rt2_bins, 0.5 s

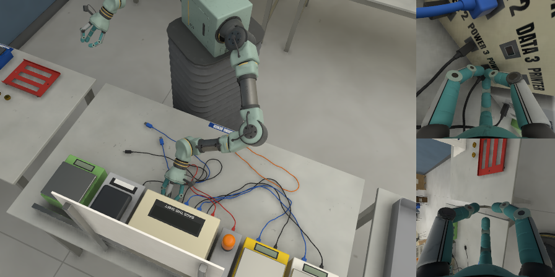R 503 -334 224, 74 0 -67, -67 0 -74, 27, tips 0 -21 146, 19 11 147, -18 11 147. L 558 492 50, 68 46 -57, 47 32 82, 4, tips 0 5 144, 11 -5 145, -11 -5 145. Base. Camera 745 966 1369, -32 -41 -85, -83 55 5

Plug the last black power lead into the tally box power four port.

0 128 128 128 128 128 128 207 128 128 128 128 128 128 128 128 128 118 116 138 128 128 128 220 128 139 129 147 119 136 109 119 136 128 128 128
